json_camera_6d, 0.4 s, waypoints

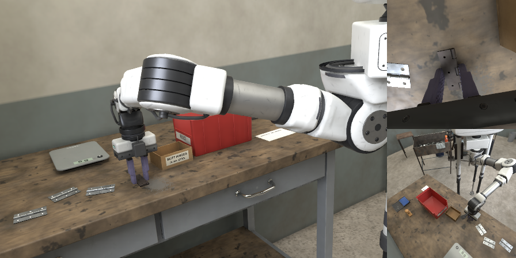R -151 136 972, 9 95 29, 88 -22 43, 26. Camera 413, -9 -95 -29
{"arm": {"position": [-0.151, 0.136, 0.972], "rotation": [-0.473, -0.217, 0.854, 0.876, -0.220, 0.429], "gripper": 0.026}}

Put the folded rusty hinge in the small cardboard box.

{"arm": {"position": [-0.152, 0.124, 0.969], "rotation": [-0.475, -0.221, 0.852, 0.875, -0.222, 0.430], "gripper": 0.023}}
